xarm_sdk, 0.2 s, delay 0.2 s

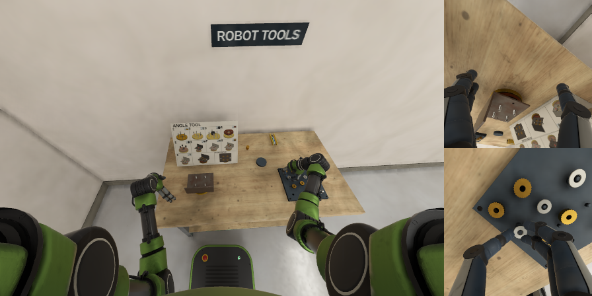R 544 -420 46, 0 0 -100, -57 -82 0, 11, tips 0 -14 144, 12 17 147, -12 10 146. L 447 305 98, 13 -22 -97, 86 50 0, 126, tips 0 75 145, 12 -74 147, -12 -74 147. Base. Head 0 52. Camera 109 -1 889, 62 0 -79, 0 -100 0
right.set_servo_cartesian([543.8, -419.7, 45.9, -180.0, 0.1, -35.1])
right.set_gripper_position(72)
right.move_thumb(0.0, -13.9, 144.4)
right.move_index(11.5, 17.3, 147.3)
right.move_middle(-11.5, 10.4, 145.6)
left.set_servo_cartesian([446.6, 305.4, 97.5, 179.9, 15.0, 120.3])
left.set_gripper_position(850)
left.move_thumb(0.0, 75.2, 145.4)
left.move_index(11.5, -74.1, 146.5)
left.move_middle(-11.5, -74.1, 146.5)
base.move(0.0, 0.0, 0.0)
head.move(0.0, 51.6)

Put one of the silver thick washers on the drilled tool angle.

right.set_servo_cartesian([544.5, -419.5, 56.3, -180.0, 0.1, -35.1])
right.set_gripper_position(3)
right.move_thumb(0.0, -5.6, 141.0)
right.move_index(11.5, 5.8, 143.0)
right.move_middle(-11.5, 8.3, 144.7)
left.set_servo_cartesian([446.7, 305.4, 97.5, 179.9, 15.1, 120.3])
